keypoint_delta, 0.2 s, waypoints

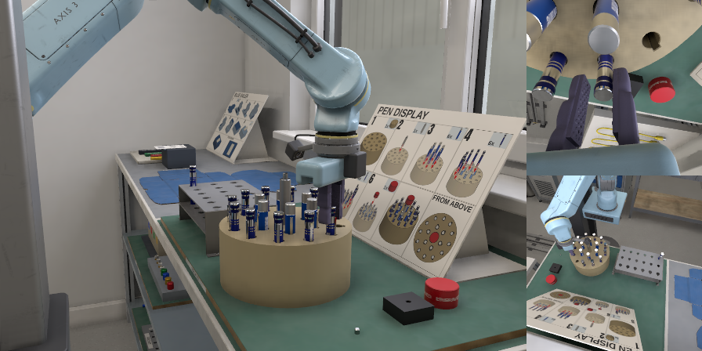R 108 208 739, 0 100 0, 62 0 78, 23. Camera 350, 0 20 98, 100 0 0

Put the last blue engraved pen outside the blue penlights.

R501499502
